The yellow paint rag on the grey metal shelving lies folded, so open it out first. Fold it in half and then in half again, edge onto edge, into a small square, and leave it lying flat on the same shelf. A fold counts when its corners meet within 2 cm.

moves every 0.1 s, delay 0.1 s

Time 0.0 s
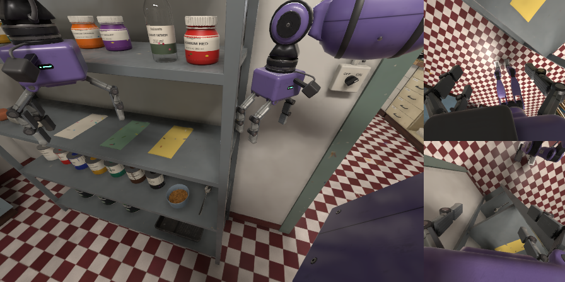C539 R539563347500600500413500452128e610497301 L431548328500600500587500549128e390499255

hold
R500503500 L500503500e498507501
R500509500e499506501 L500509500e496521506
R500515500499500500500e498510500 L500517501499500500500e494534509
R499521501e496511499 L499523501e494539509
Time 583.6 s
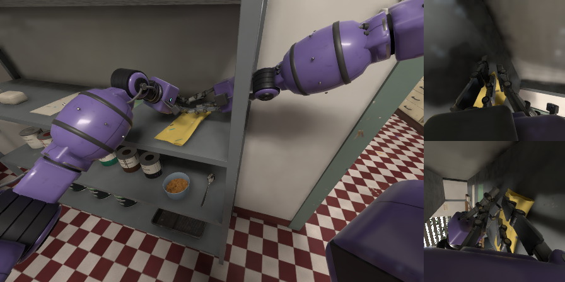C539 R487561385418541540533591475022e592493313 L474569397539558572542419542012e421564280

R500501502499501500497 L500506501
L500504500
R500500500
R500504500 L500502500
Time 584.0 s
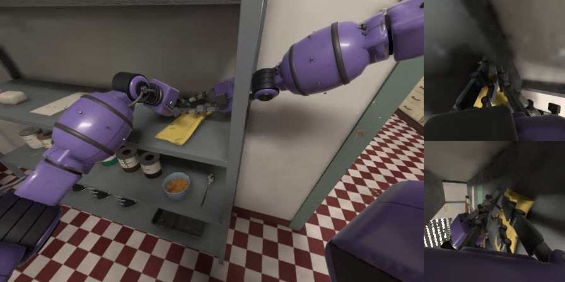C539 R488562386418541540533591474020e592493313 L474570397539558572542419542011e421565280

R500508500
R501510500
R501509500
R501508500
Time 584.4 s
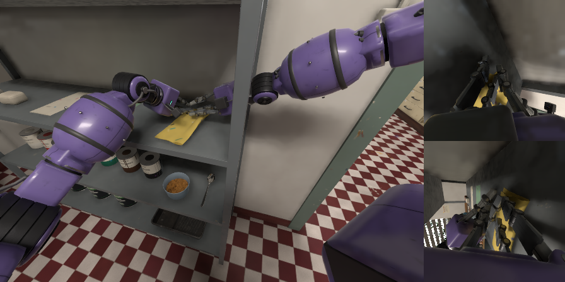C539 R488565386418541540533591474019e593497314 L474570397538558572542419542011e421565280

R501508500
R501507500
R501506500
R501505500
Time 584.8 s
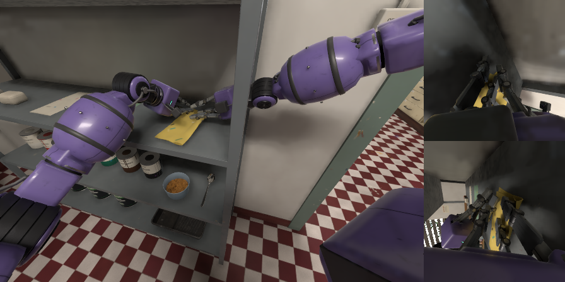C539 R488568386418541540533591474019e594499315 L474570397538558572542420542011e421565280

R502504500
R501503500
hold
hold
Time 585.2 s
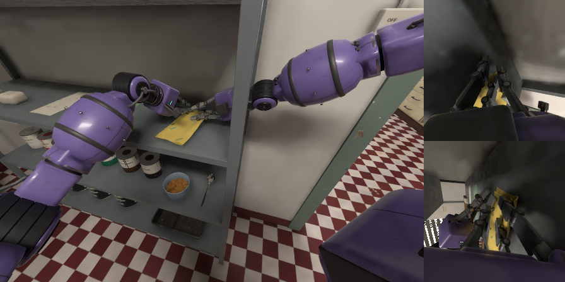C539 R488569385418541540533591474018e594500315 L474570397538558572542419542011e421565280

hold
R501501500
R502501499
R503501499
R503501499
R504501498500500500500
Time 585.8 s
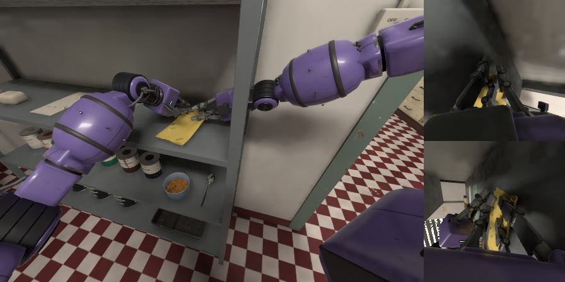C539 R489569385418541540533591474018e595500314 L474570397538558572542419542011e421565280

R505501498
R505501498
R504501498
R504501498
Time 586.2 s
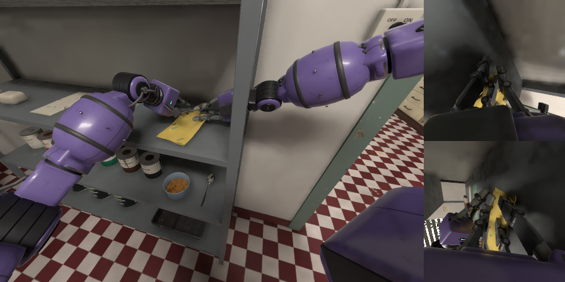C539 R491569384418541540533591474018e598501313 L474570397538557572542419542011e421565280

R505501498
R505500498
R504500498
R503501498
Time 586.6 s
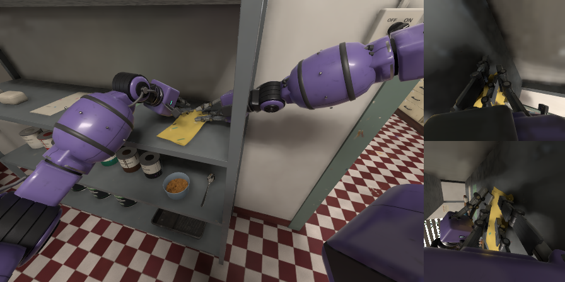C539 R493569383418541540533591474018e600501312 L474570397539557572542419542011e421565280

R503501498
hold
hold
hold
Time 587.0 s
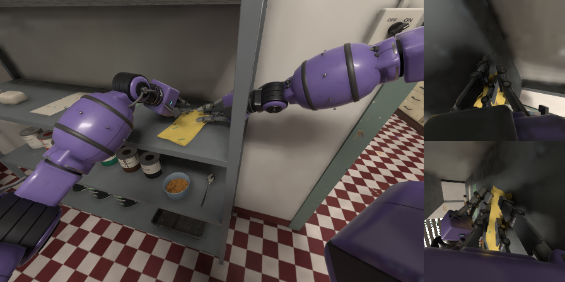C539 R494569382418541540533591474018e601501311 L474570397538558572542419542011e421565280

R501501500
R503501500
R503501499501500500500
R503501499
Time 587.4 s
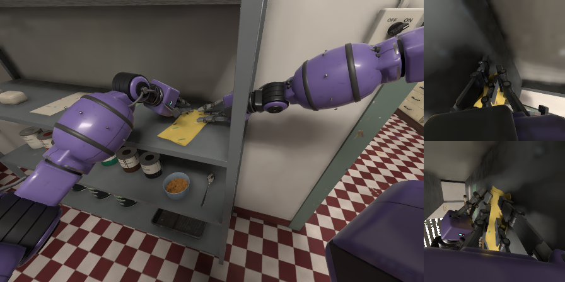C539 R495569382418540540533591475018e602502311 L474570397539558572542419542011e421565280

R504502499
R504501498501499499500
R504501498
R504501498
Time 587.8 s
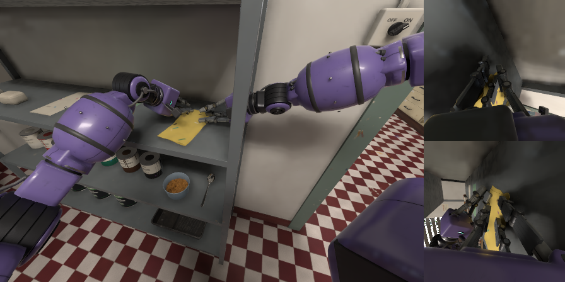C539 R497569381418540540533591477018e604503310 L474570397539558572542419542011e421565280

R503501499500500499500
R503501499501500499500
R501501500502499499500
R501502500502499499500
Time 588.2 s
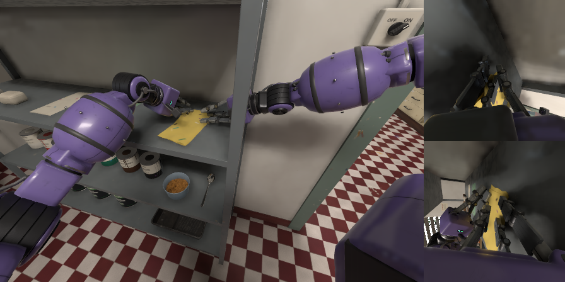C539 R498569381418540541534591478018e605504309 L474570397539558572542419542011e421565280

R500502500502499499500
R500502500501499499500
hold
hold
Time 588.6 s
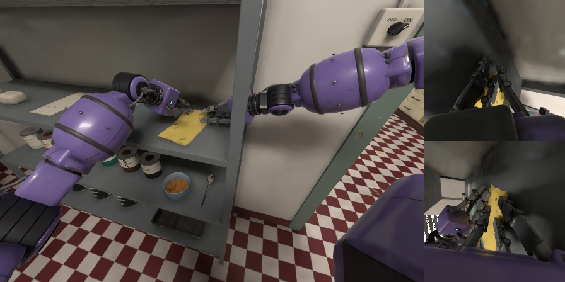C539 R498570381418541540536591480018e605504309 L474570397539558572542419542011e421565280

hold
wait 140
L498493497
L496485492500499499504e495500497
R500501500 L491477482502497498500
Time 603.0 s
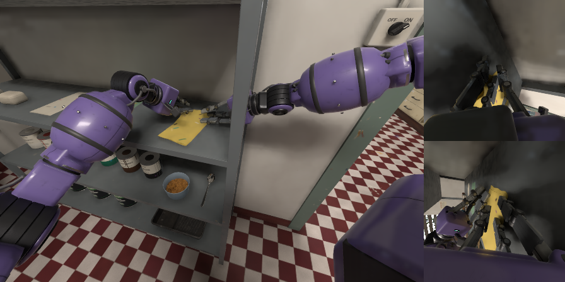C539 R498570381418541540536591480018e605504309 L473567395538557572541419542012e420565279

L487477473502496497508
L487479466503496496500
L490484463502496495508
L493488460502496495500
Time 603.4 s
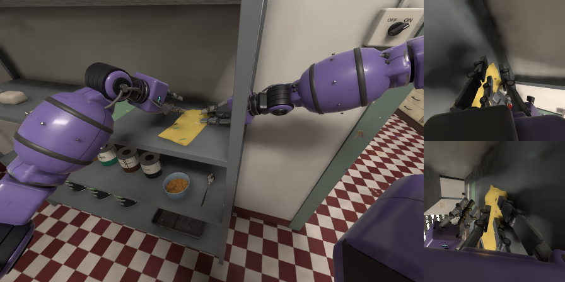C539 R498570381418541540536591480018e605504309 L468558381536552577534416541025e410569271

R500500500 L495491458503495495504e483519475
R499495500 L496494456502495495500e486521474
R498489499501499499500 L497493456502495494504
R497486498503498499500 L497493456502496494500
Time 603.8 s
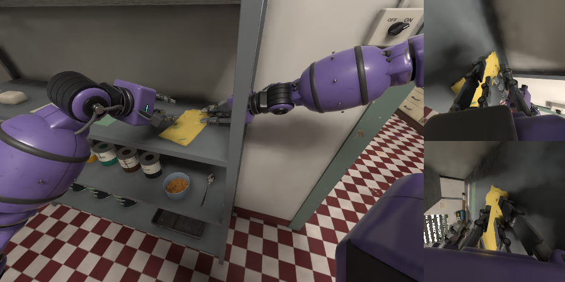C539 R497568380418541540536591481019e604501308 L466555362534546582524412540033e403578259

R495486496504497498500 L496494456502496495503
R494487495505496498500 L496496457503496495500
R493486495506496498500 L496500458504496495504
R493487495506496497500 L496508459505497496500e495525464
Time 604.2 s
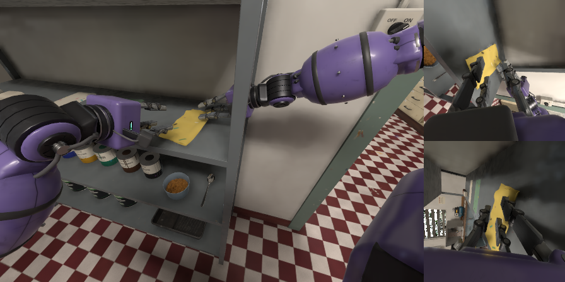C539 R495562379417540539540591490019e603497307 L464553343532540586515408537040e398585247

R493489496505496497500 L495513462506498497500e497528458
R495494497 L495514468505499498500e498523459
R499498499501499500500 L497511476504500499500e499517467
L499506488e500509482
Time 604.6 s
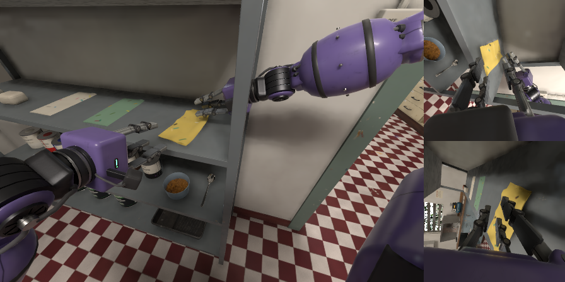C539 R493559377417541537543590496019e602494306 L462559329531532590511405530040e397595230

Le500503494
hold
L500500500500500499500
R500500500
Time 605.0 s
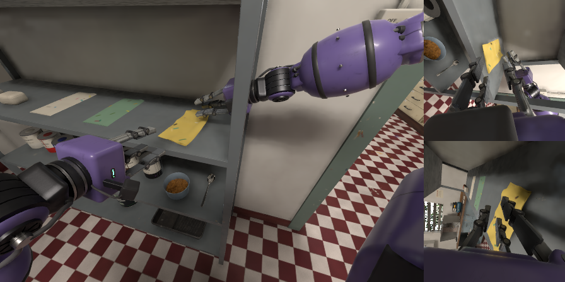C539 R493559377417541537542591496019e602494306 L462559328531531590510405529040e397596228

R499500500
R493502501498500501500e491496504
R487504503495500502500e483495509
R483505503494499502500e482498511
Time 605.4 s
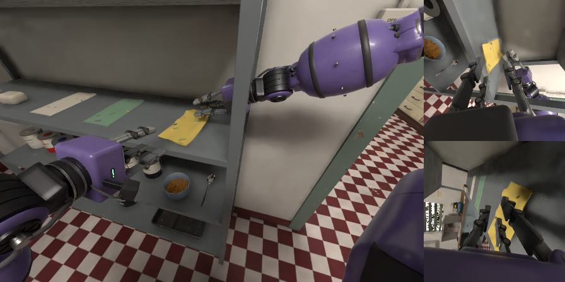C539 R490560378416541536541591493019e598493308 L462559328531531590510405529040e397596229

R484507502495499502500e484500511
R488511502495500502500e487504511
R491514501496500502500e491507510
R496516500e495509508
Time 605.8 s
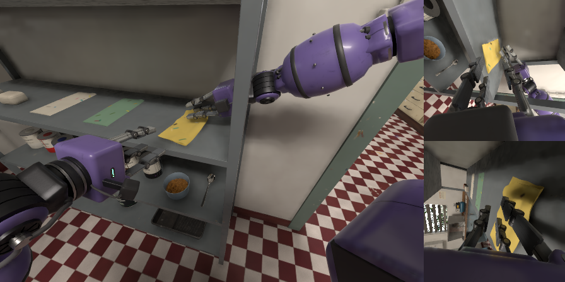C539 R484564379414541532538591486019e592494313 L462559328531531590510405529040e397596229

R499514500e499510506
R500510500500500500500e500508504
R500506500e500506503
R500504500
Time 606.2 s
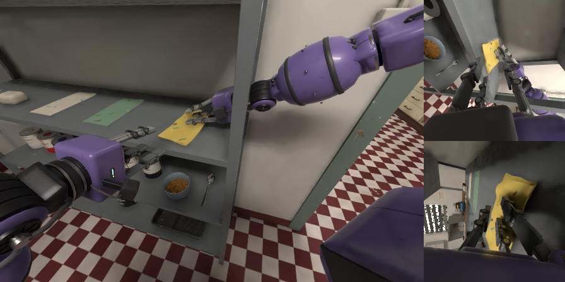C539 R484568379414540532538591486019e592497315 L462559328531531590510405529040e397596229

R501505500
hold
hold
R499502499
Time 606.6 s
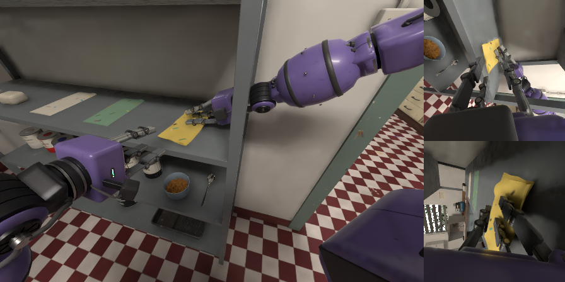C539 R484569379414540532538591486018e592498315 L462559328531531590510405529040e397596229

R497502498
R496501497499499500500
R495501495499498500500
R493501494500498500500
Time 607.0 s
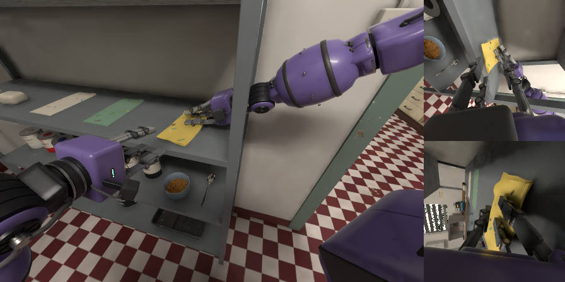C539 R482570377414540530538591486018e591498316 L462559328531531590510405529040e397596228

R492501493500498499500
R491501493500498499500
R490501492500497500500
R491501492500497500500
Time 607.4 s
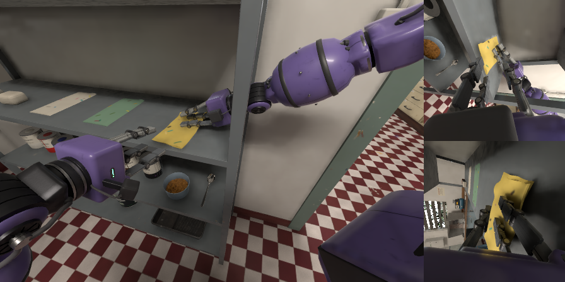C539 R479570374413541527539591488018e589497316 L462559328531531590510405529040e397596229

R491501492500498500500
R490501492500498500500
R490501492500497500500
R491500492500497500500
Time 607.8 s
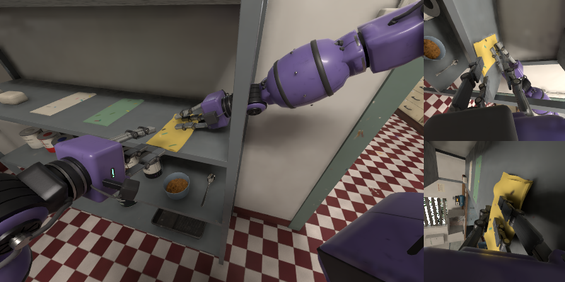C539 R475570371412541524539591489018e587497317 L462559328531531590510405529040e397596229

R491500493500498500500
R492501494500498500500
R494501494
R495501496500499500500
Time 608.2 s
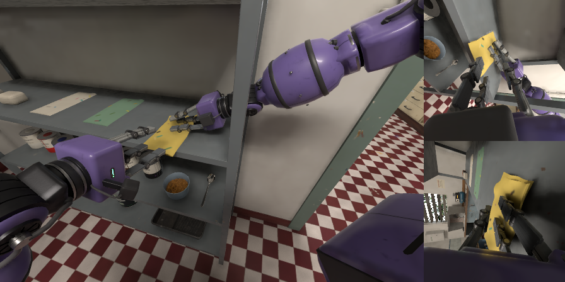C539 R471570368411540522539591491018e585497318 L462559328531531590510405529040e397596229

R497501497499499500500
hold
R499500500
hold
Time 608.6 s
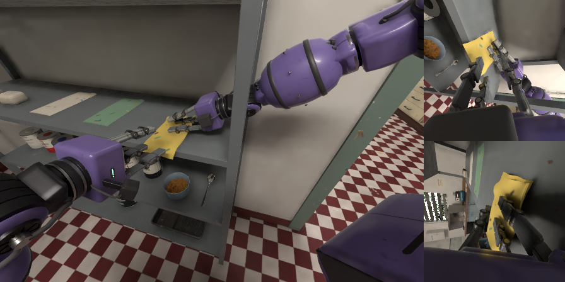C539 R470570367411540521539591490018e584496318 L462559328531531590510405529040e397596229

hold
R500493502
R501485504501500499500
R504481510502501499500
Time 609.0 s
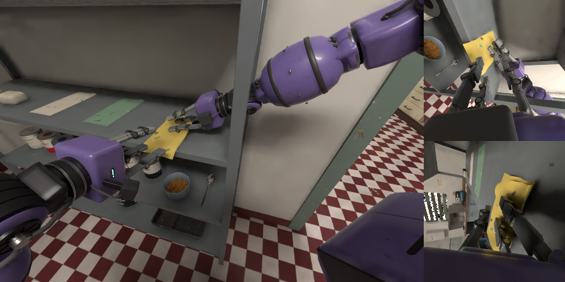C539 R471566368411541521540591491019e584494317 L462559328531531590510405529040e397596228

R506482516502502500500
R508485520503502500500
R509488523503502499500 L500500502500500501497
R509493524503503499500 L498498508498501502500
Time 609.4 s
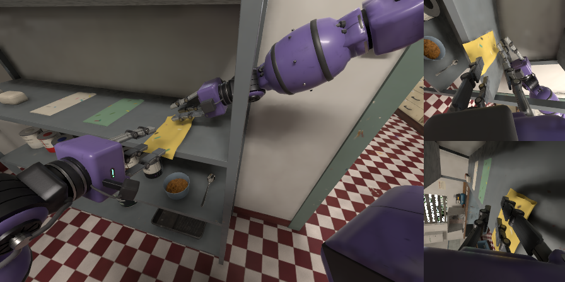C539 R474560376412541525541591493019e583489315 L462559328531531590511405529040e397596229

R508498524502504499500 L495494517497501503491
R509503523502504499500 L492491526495501504500
R508503520502503500500 L490490531494502506491
R505502511501502500500 L491491533494503506500
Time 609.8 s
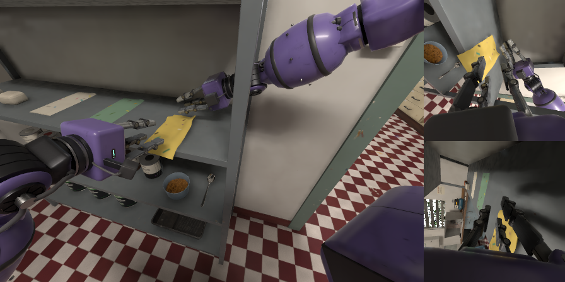C539 R478560386414541531541591494019e581490316 L459556338531539587517408535025e395586239

R501500503 L493493534495503506496
L496498535495503505500
L499503536495502505497
L501506536496502505500
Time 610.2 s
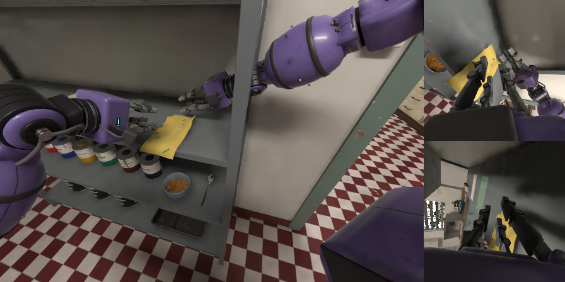C539 R478560387414541532541591494019e581490316 L457555354531549582526413542018e396576252

L501506536496503505496
L501506536496503505500
L501506536496502505500
L503509535497502504500e518490524
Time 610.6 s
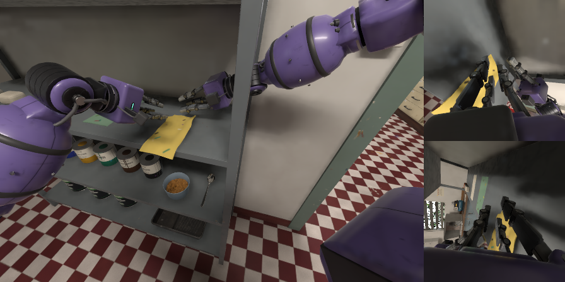C539 R478560387414541532541591494019e581490316 L457557370531556577535418546014e401568263

L504511534498502503500
L505516530499501502500
R500500500 L505519525500500501497
L504520516
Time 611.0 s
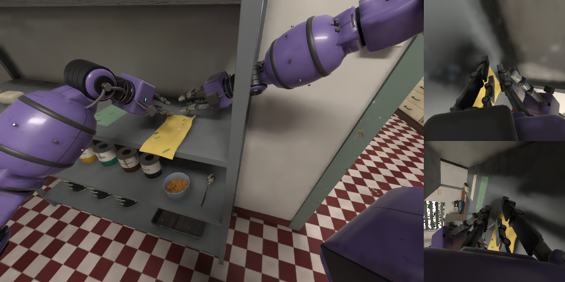C539 R478560387414541532541591494019e581490316 L459563383531559574538421547014e408566270

L502517507
L501513501
L500508500
L500508500
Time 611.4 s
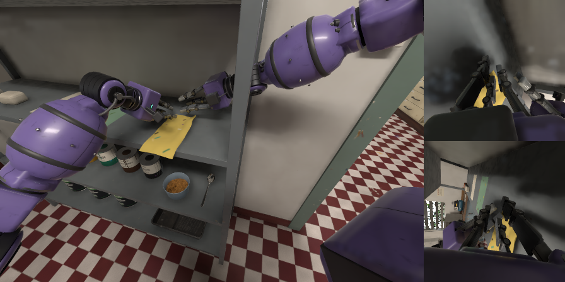C539 R478560387414541532541591494019e581490316 L460569385531559575538420547010e409569270

L500507500
L500505500
R500501500e497498500
R500505501
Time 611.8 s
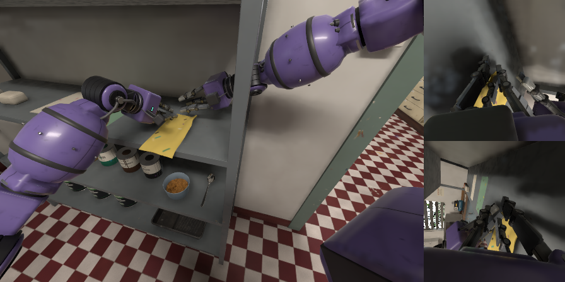C539 R478560387414541532541591494019e581490316 L460570385530559575538420547009e409570270

R500509501
R501512501
R501511501
R501510500
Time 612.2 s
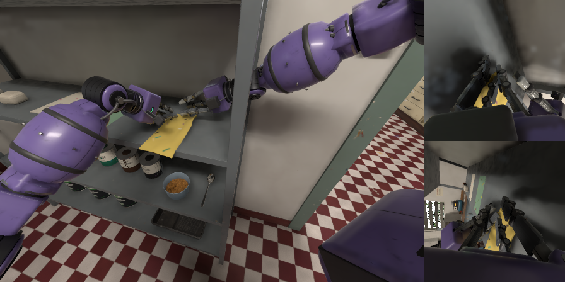C539 R478565387414541532541591494019e581493318 L460570385530559575538420547009e409570270

R501509500
R501508500
R501506500
R501505500
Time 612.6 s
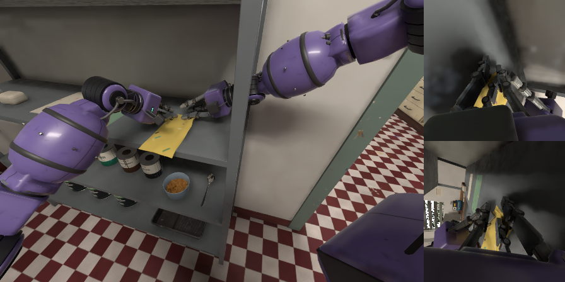C539 R478568387414541532541591494019e581495319 L460570385530559575538420547009e409570270

R502505499
R502503499
R502501499
R503500499
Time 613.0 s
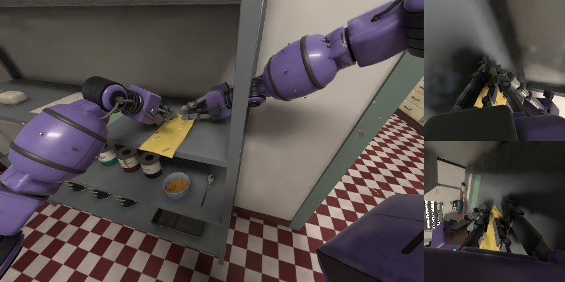C539 R479569387414541532541591494018e582496319 L460570385530559575538420547009e409570270

R505500499
R506500499
R506501498
R505501498
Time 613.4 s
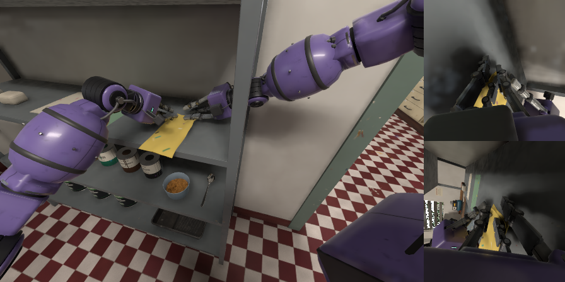C539 R482569386414541532541591494018e584496318 L460570385531559575538420547009e409570270

R505500498
R505500498
R506500499
R505501499
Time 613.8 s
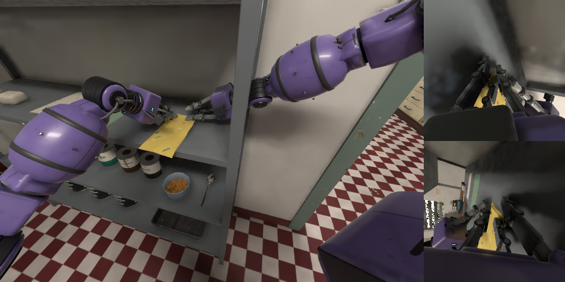C539 R484569385414541532541591494018e587496317 L460570385531559575538420547009e409570270

R504500499
hold
hold
R500501500
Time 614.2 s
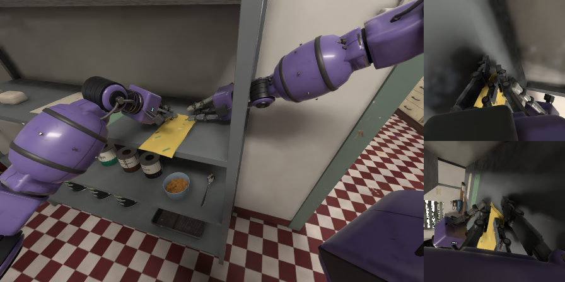C539 R485569385414541532541591494018e588496317 L460570385530559575538420547009e409570270

hold
hold
hold
R501500500500501500500
R502500500500502500500
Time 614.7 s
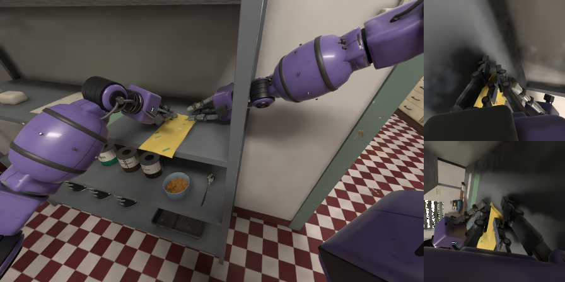C539 R485569385415541532541591494018e588496316 L460570385530559575538420547009e409570270

R503500501500502500500
R504500501500503500500
R505500501500505500500
R506501501500505500500
